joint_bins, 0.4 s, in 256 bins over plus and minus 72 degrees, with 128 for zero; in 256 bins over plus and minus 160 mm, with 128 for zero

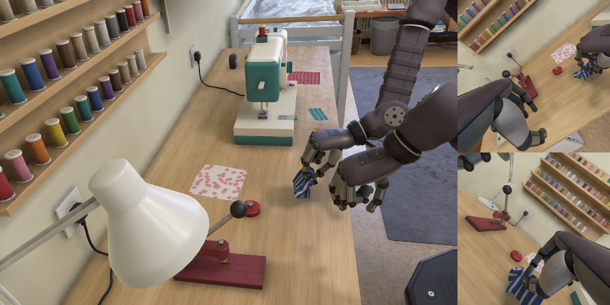R joints -6 48 11 116 -163 50 142, 664 66 91, 48 8 -87, 85 23 48, 0, tips 15 26 140, 17 41 141, 7 38 65, -9 37 57, -23 35 52. L joints -38 14 -55 128 -135 -4 117, 568 259 166, 0 0 -100, -100 0 0, 20, tips 15 -16 140, 15 -67 140, 6 -35 80, -9 -32 70, -22 -32 62. Torso joints 461. Camera 677 841 674, 20 -81 -55, -98 -19 -8

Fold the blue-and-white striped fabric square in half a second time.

171 147 177 128 129 133 82 0 128 128 128 128 128 128 128 128 128 128 128 128 128 128 128 129 128 129 128 127 128 128 44 128 128 128 128 128 128 128 128 128 128 128 128 128 128 128 129
